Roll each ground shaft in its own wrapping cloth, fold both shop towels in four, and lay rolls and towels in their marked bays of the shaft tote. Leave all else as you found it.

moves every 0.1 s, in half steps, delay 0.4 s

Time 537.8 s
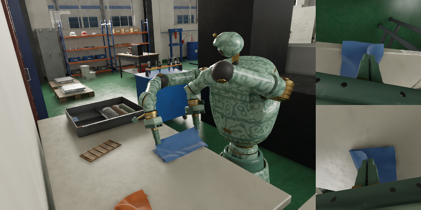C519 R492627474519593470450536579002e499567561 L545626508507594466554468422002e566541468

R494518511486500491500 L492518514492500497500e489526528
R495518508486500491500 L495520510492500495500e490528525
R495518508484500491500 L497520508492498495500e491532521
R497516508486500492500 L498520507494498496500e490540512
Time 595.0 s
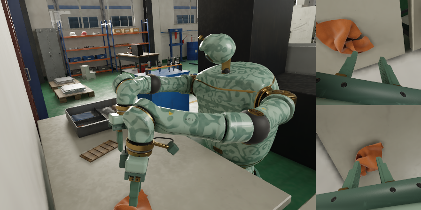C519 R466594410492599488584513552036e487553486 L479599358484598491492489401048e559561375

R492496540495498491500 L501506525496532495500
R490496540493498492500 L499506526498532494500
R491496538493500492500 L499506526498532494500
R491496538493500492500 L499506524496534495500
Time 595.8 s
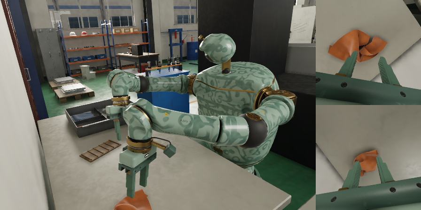C519 R462592427503597477585510552036e473558509 L479602368487599493447487416048e557564376

R491498533490500491500 L498508529497532497500
R493498531490498491500 L498510529497532497500
R493500531489498489500 L497510527499534496500
R493498531489500489500 L497510527498534494500
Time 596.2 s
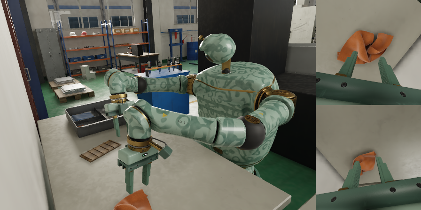C519 R460592434508595472585508553036e469561518 L479604373488599494428487432048e557566377

R493500531489500489500 L496510529499532496500
R494500528490500491500 L496510529499532496500
R495498526492498490500 L497510527499532496500
R493498526491498488500 L499512526497534497500
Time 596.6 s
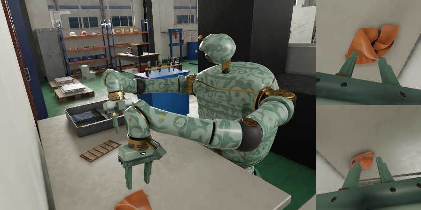C519 R459592441515592465585506553036e467565527 L478606379490599495414488451048e555568378

R493498526489500489500 L497512527497534497500
R495500526490500491500 L497512527499532496500
R494498524490500491500 L497512525499532496500
R496500523489500489500 L498512522499532496500
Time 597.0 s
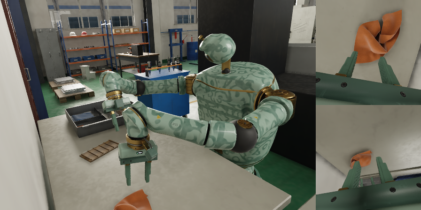C519 R457592447522588458585504552036e467569534 L477608385492600496404491473048e553570380

R497498520490500491500 L498512522499532496500
R495500521490498491500 L498514522499532496500
R496498519489498494500 L498514522499532498500
R496500519491500493500 L497512525499534498500
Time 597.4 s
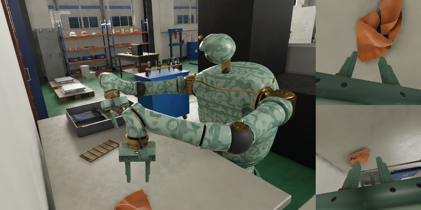C519 R455592452528583452585502552036e467573541 L477611390493600496400493498048e551573382

R496498517491500493500 L497512525499534498500
R496498517489500494500 L499512524501532497500
R496498517489500494500 L498514522500532496500
R498498516491500493500 L498514522500532496500
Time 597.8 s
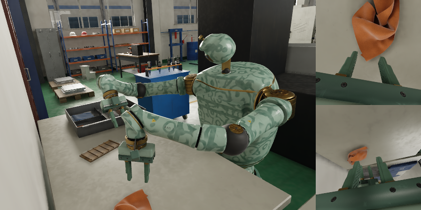C519 R454592456533577446585500553036e467576546 L476614395495600496402495521048e549575385

R498498516491500493500 L497516520499534498500
R498498516490500495500 L499516520499534498500
R499498513490500495500 L500518517501532497500
R499500513491500493500 L501520515501532497500
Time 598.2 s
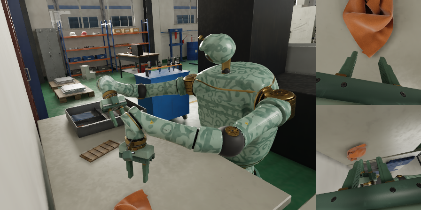C519 R453592460537571440585500553036e468579550 L475617400496600498410498544048e547578387

R500500511491500493500 L500524511501534497500
R501500513489500494500 L498526507499532498500
R502498512489500494500 L501534504499524498500
R504498509489500494500 L501542502500516500500
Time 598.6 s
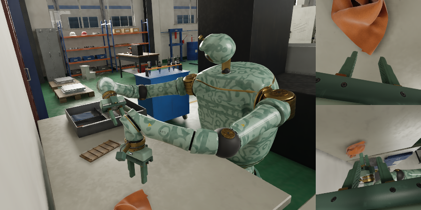C519 R453592463540565435585501553036e470582554 L475621404498600498424499565048e546581390

R503498507489500494500e507522508 L501546502500510500500
R502500506489500494500e507520506 L501544502500508500500
R504500505 L503536501500506500500
R503498503495500498500 L502526499
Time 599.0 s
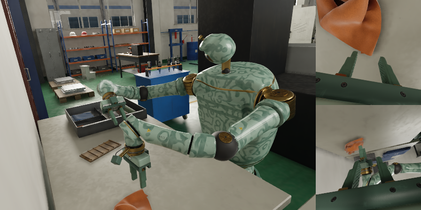C519 R452592465543558431585500553036e471584557 L475627405499600499440501580048e545585392

L502514499
R501500502499500498500 L500504500
hold
hold
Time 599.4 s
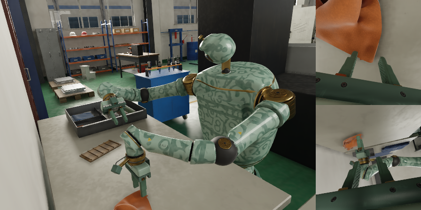C519 R453592466545551427585500553036e472588559 L475636406500600499445501584048e546590394

R502498499
L502506499
L502514499
L501514502
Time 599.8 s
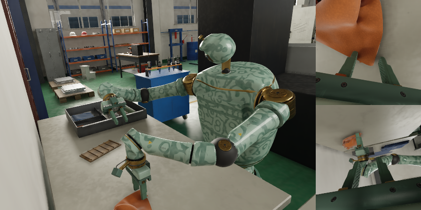C519 R453592467545550426585500553036e472588559 L475638405500600499445500584048e546591394

L501508502
hold
hold
hold
L502502499500502500486
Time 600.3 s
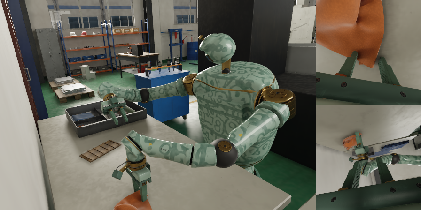C519 R453592466545550426585500553036e472588559 L475641405500600499445500584048e546592394

hold
L502502499500500500500
hold
hold
hold
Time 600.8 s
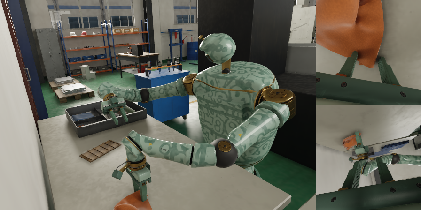C519 R453592466545550426585500553036e472588559 L475641405499600499446501584035e546592394

L501502502500500500490
L501504502500500500490
L502504499500500500490
L502504499500500500497
hold
L501504502502500499497
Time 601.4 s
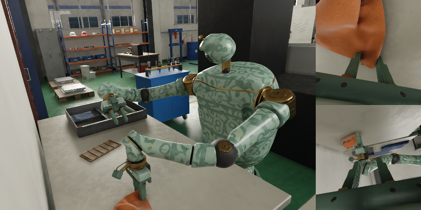C519 R453592466545550426585500553036e472588559 L475641405499600499446501584033e546593394

hold
hold
L502504499
hold
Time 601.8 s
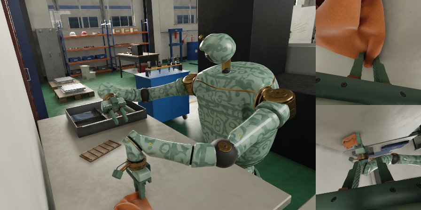C519 R453592466545550426585500553036e472588559 L475641405499600498446501584022e546593394

hold
L502504499500500500490
hold
hold
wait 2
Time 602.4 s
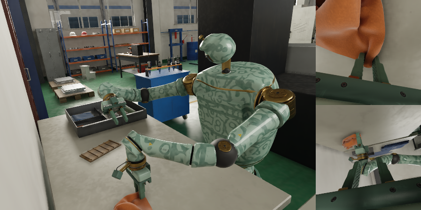C519 R453592466545550426585500553036e472588559 L475641405499600499446501584019e546592395

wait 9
L503494501
R502500499497500499500 L503480501501498502500
L500464500499496503500
R505498502497500499500 L501450502499496503500
R503498503496500500500 L501444504497496503500
R503500503495500498500 L503440503497496503500
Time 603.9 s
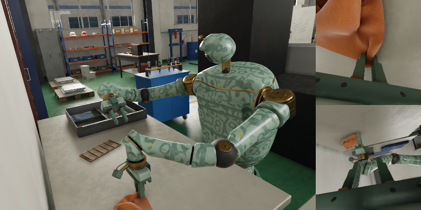C519 R453592466546550426585500553036e472588559 L475640405499600499446501584014e546592394

R504500500 L505440502499496503500
R504500500497500497500 L506440504499496503500
R504498500494500496500 L507440506500492504500
R504500500492500497500 L507440508500486506500
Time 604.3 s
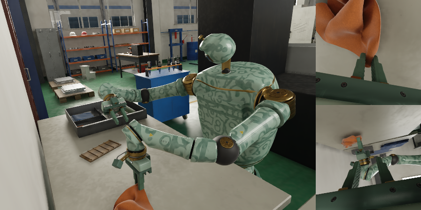C519 R453592467546547425585501553036e473589560 L475630406497600497443500582014e547588392

R506502498492500497500 L509442507501484508500
R507500497494500496500 L511442511501486508500
R509500496494500496500 L513442512501486508500
R509502496492500497500 L513442512500486506500
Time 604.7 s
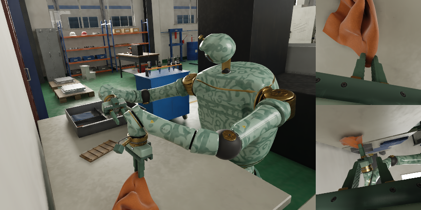C519 R454592467547544423585500553036e473590561 L476617407494600496439499579014e547581389

R509502495492500497500 L514442514500484506500
R509502495494500496500 L514442514501484508500
R509502495494500496500 L513442512501486508500
R509502496492500495500 L513442512501484508500
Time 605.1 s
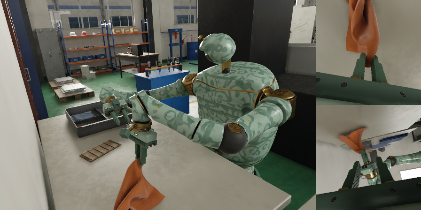C519 R455592466548539421585501552036e474593561 L478605409488599496431495572014e549574385

R509504496492500495500 L512442510501482508500
R511504496494500496500 L511440511501480508500
R513504495494500496500 L511440511501480508500
R515504494494500496500 L513440512501480508500
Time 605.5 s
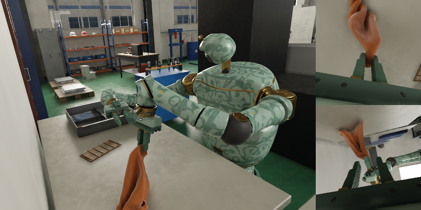C519 R457593465549533420585501552036e475595561 L481593411483598494424490564014e551566383

R514504492492500497500 L513442512501480508500
R514504492492500497500 L512442510502480510500
R514504492494500496500 L511442513502480510500
R514504492494500496500 L511438513501480508500
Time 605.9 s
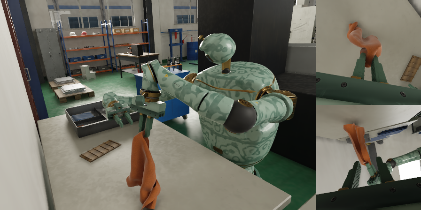C519 R459594464550527418585500552036e477598562 L483581414477597492416485552014e553556382

R514504492494500496500 L511440513501478508500
R514502492492500497500 L512440510501478508500
R515502490492500497500 L512440510502478510490
R515502490492500497500 L511438511504478509500e512462515
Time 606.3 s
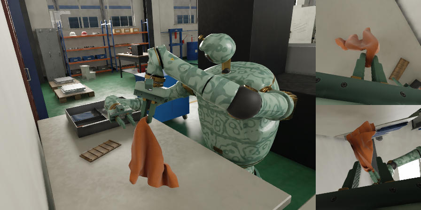C519 R462595462551522417585501552036e478601562 L485569416472595489410478539014e555546383

R515504490493500494500 L511438511504478509500
R515502490493500494500 L511442511505478509500
R515502490494498496500 L510448509504480509500
R513502491495500498500 L509456507503482507500
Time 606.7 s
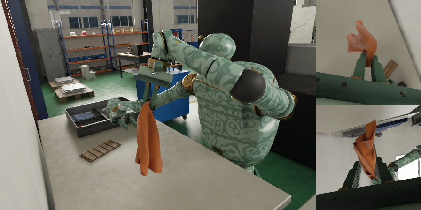C519 R465596460552516416585501552036e480604562 L488556418468594485407472523014e558536386

R510502492495500498500 L508466505502486506500
R507500495 L506474504502492506500
L503486501501496504500
L502494499
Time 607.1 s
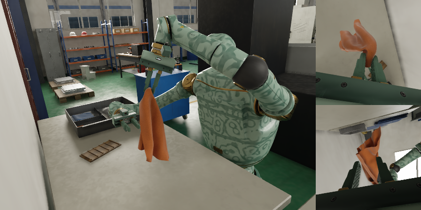C519 R468597458553511416585501553036e481608561 L489545420464592483407465508014e561528389

hold
hold
hold
hold
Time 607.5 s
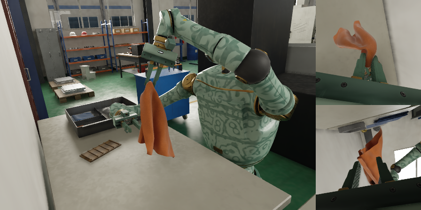C519 R469597457553509415585501553036e482609560 L490540420463591482407463502014e563524391

hold
hold
hold
hold
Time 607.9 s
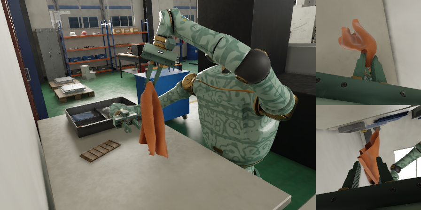C519 R469597457553509415585501553036e482609560 L490540420463591482407463502014e563524391

hold
hold
hold
hold
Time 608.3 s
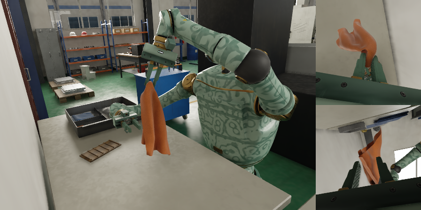C519 R469597457553509415585501553036e482609560 L490540420463591482407463502014e563524391

hold
hold
hold
hold
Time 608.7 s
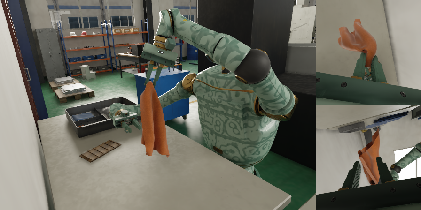C519 R469597457553509415585501553036e482609560 L490540420463591482407463502014e563524391

hold
hold
hold
hold
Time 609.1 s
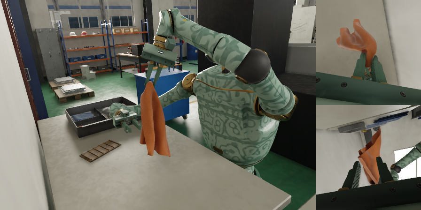C519 R469597457553509415585501553036e482609560 L490540420463591482407463502014e563524391

hold
hold
hold
hold
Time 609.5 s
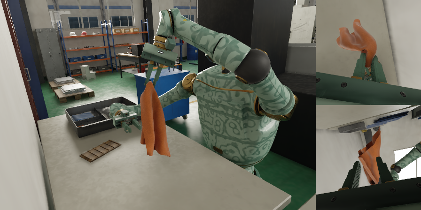C519 R469597457553509415585501553036e482609560 L490540420463591482407463502014e563524391

hold
hold
hold
hold
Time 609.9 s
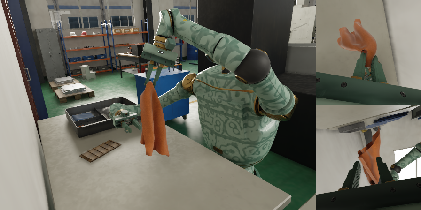C519 R469597457553509415585501553036e482609560 L490540420463591482407463502014e563524391

hold
R503496492500502500496 L501500504500496500500
R505490485499504498500 L498500507500492500500
R506484476497506499500 L497498508500490500500
R508482471497506499500 L497498510500486500500
R509480467497506499500 L495498510500484500500
R508478465497508499500 L496498512500484500500
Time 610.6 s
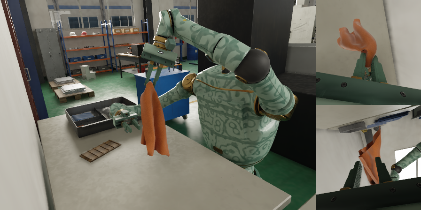C519 R469596455552509415585501552032e482609560 L490541421463591482407463500014e563524391

R509476462497510499500 L494500513500482500500
R511476462497508499500 L494498513498482501500
R509478462497508499500 L496498512498482501500
R508480465497508499500 L496498512500484500500
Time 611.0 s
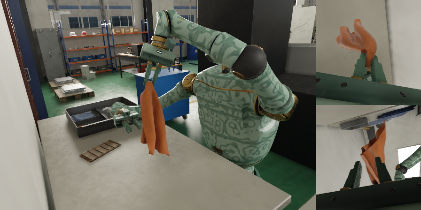C519 R470593449548507413588501548032e481610557 L489540423466591478408463491013e562521395

R509480469497508499500 L495498510500486500500
R507484474497508499500 L497500508500488500500
R505488479 L498500507500490500500
R505492485500504500500 L500498506500492500500
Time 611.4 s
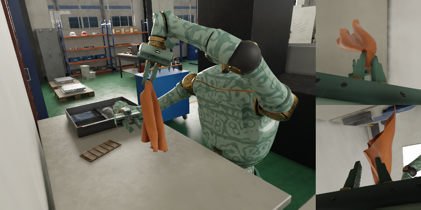C519 R472588441543505410590501543032e480610552 L488541425469591473410463479013e560519400

R503494492
hold
hold
L500500500
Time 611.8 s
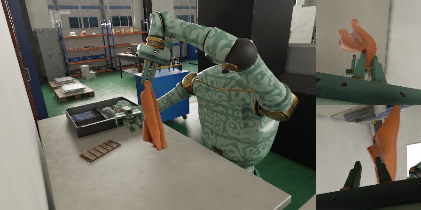C519 R473585436539503408592500539032e479611548 L487541427471591471412463471013e559517404

hold
hold
hold
hold
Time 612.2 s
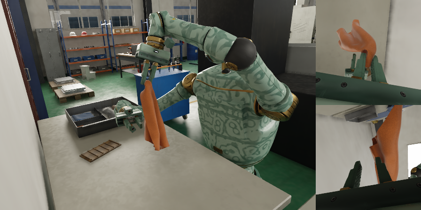C519 R473585435538503408592500538032e479610548 L487541427472591471412463470013e559517405

hold
hold
hold
hold
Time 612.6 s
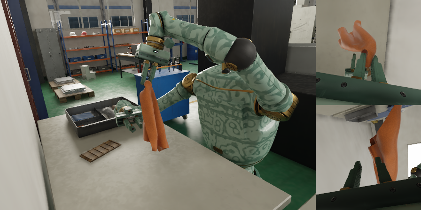C519 R473585435538503408592500538032e479610548 L487541427472591471412463470013e559517405

hold
hold
hold
hold
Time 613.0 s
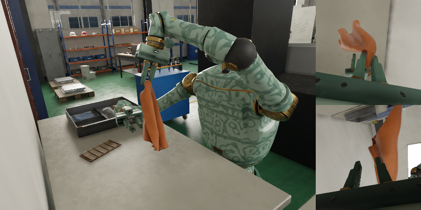C519 R473585435538503408592500538032e479610548 L487541427472591471412463470013e559517405

hold
hold
hold
hold
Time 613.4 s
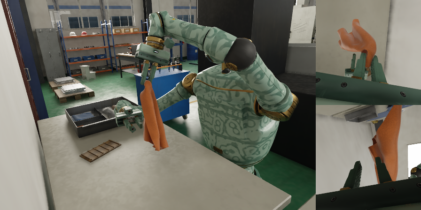C519 R473585435538503408592500538032e479610548 L487541427472591471412463470013e559517405

hold
hold
hold
hold
hold
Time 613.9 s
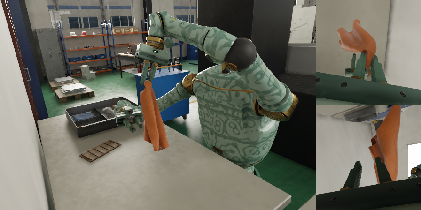C519 R473585435538503408592500538032e479610548 L487541427472591471412463470013e559517405

hold
hold
hold
hold
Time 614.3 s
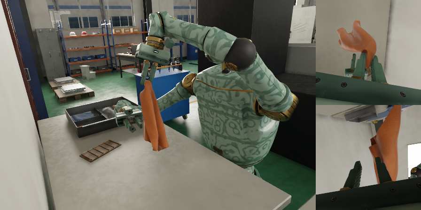C519 R473585435538503408592500538032e479610548 L487541427472591471412463470013e559517405

hold
hold
hold
R505498496498500501495
R508498488
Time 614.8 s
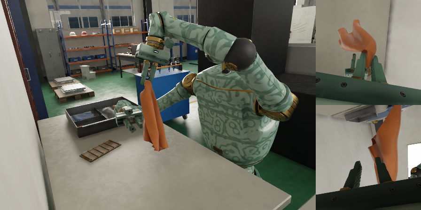C519 R473585435538503408592500538032e479610548 L487541427472591471412463470013e559517405

R512498480500502500500e502510482
R514498475499502498500e503510480
R518498474497502499500
R517498472
R518498474500502500500
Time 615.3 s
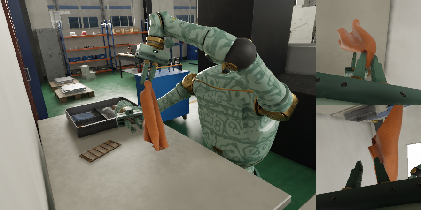C519 R474585433538503408592501538027e479611547 L487541427472591471412463470013e559517405

R513498478500504500500
R511498485
R508500488
R504498494498500501500
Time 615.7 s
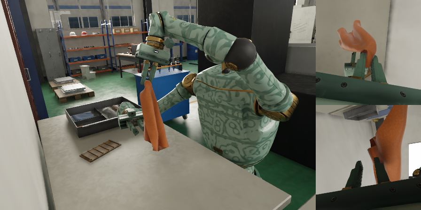C519 R477585428537502407593501537027e480612542 L487541427472591471412463470013e559517405

hold
hold
hold
hold
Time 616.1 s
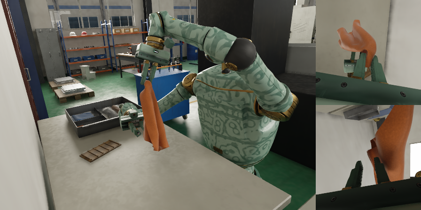C519 R479585424536502407593501536027e479612540 L487541427472591471412463470013e559517405

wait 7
R505500496
R506500489
R509500484
R511500479
R512500476
R513500473
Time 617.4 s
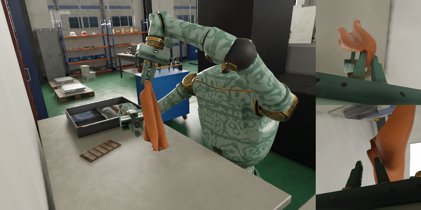C519 R479585424536501407593501536027e480613539 L487541427472591471412463470013e559517405

R510498477
R510498481
R508500486
R505500490
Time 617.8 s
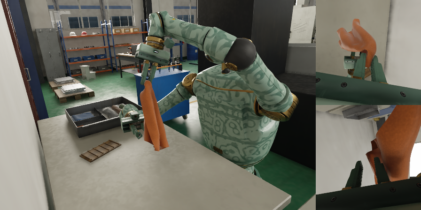C519 R481585420536501407593501536027e480613535 L487541427472591471412463470013e559517405

hold
R502498499
hold
hold
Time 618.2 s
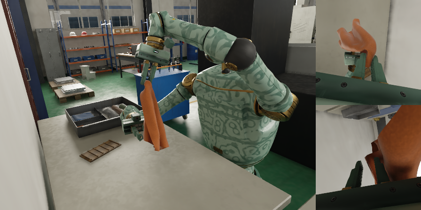C519 R483585415536501407593501536027e480612532 L487541427472591471412463470013e559517405

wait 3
R502500499500500500473
hold
hold
R501498502
hold
